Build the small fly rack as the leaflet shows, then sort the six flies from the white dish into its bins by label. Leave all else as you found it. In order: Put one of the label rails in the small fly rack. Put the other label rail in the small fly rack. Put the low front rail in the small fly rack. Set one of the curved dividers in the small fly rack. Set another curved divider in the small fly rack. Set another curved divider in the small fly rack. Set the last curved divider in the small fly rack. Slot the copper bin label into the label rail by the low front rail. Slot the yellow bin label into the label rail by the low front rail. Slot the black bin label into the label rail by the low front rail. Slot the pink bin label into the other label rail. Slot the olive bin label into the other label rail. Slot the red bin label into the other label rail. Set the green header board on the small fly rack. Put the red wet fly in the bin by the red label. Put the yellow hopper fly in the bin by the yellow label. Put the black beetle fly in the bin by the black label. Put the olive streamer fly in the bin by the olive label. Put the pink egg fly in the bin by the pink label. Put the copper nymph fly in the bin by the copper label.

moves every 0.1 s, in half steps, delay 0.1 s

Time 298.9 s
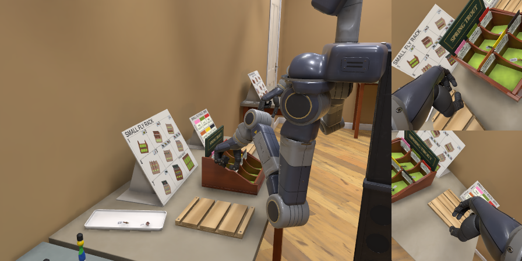C515 R592590649500600500401500512024t515527624i524566625m507566625r490540566l479539559e647586597 L528615530493600498577504436007t518468606i518437608m506456574r490460566l479461560e565614454

L478508457500464503500
L476508458500464503500
L474508459500464503500
L472508463501464504500
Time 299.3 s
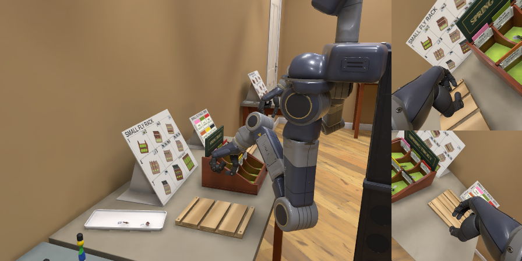C515 R592590649500600500401500512024t515527624i524566625m507566625r490540566l479539559e647586597 L523617521492600496591506459007t518468606i518437608m506456574r490460566l479461560e569614452

L471510464502464503500
L469510466501462502500
L468508467500462503500
L466508468500464503500
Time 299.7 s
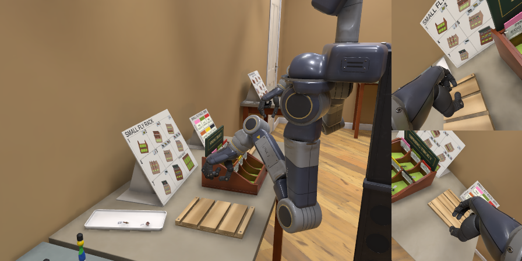C515 R592590649500600500401500512024t515527624i524566625m507566625r490540566l479539559e647586597 L516619514492599494599508487007t518468606i518437608m506456574r490460566l479461560e569614452

L466508468500464503500
L464508469500464503500
L463508470501464502500
L461508472501464502500
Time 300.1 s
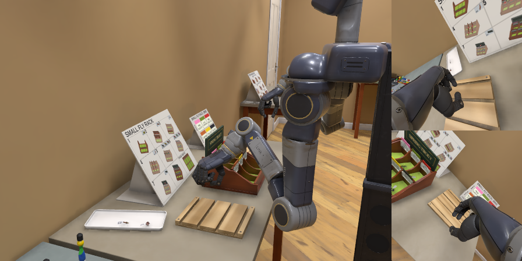C515 R592590649500600500401500512024t515527624i524566625m507566625r490540566l479539559e647586597 L508621507492599492598510515007t518468606i518437608m506456574r490460566l479461560e565614454

L460510473500464503500
L456510475500464503500
L455508476501462502500
L455508476501462502500
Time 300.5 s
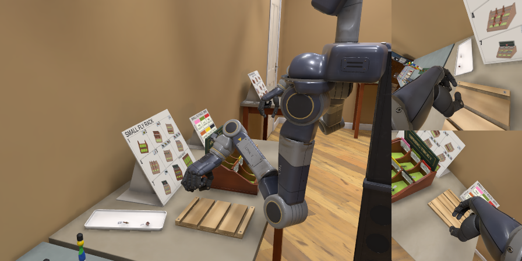C515 R592590649500600500401500512024t515527624i524566625m507566625r490540566l479539559e647586597 L499623502493599490590511542007t518468606i518437608m506456574r490460566l479461560e559613458

L454508479500464503500e459492518
L453506480501464504500e456490518
L452506479501464504500
L452506479501464502500e466488528
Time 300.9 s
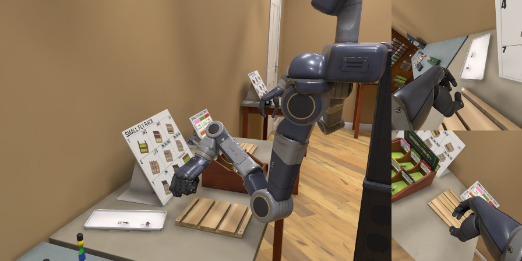C515 R592590649500600500401500512024t515527624i524566625m507566625r490540566l479539559e647587597 L490625498493599489577512563007t518468606i518437608m506456574r490460566l479461560e552611462

L453506480501464502500e473486538
L452508483500464503500e473484540
L451510481500464503500e470482537
L452510479502464503500e467480532
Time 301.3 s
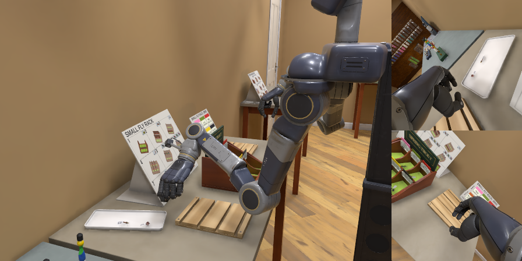C515 R592590649500600500401500512024t515527624i524566625m507566625r490540566l479539559e647586597 L479626494495599487556513582007t518468606i518437608m506456574r490460566l479461560e546608469

L453510478502464503500
L454512479500464503500
L456518481500466503500
L461526482501472504500
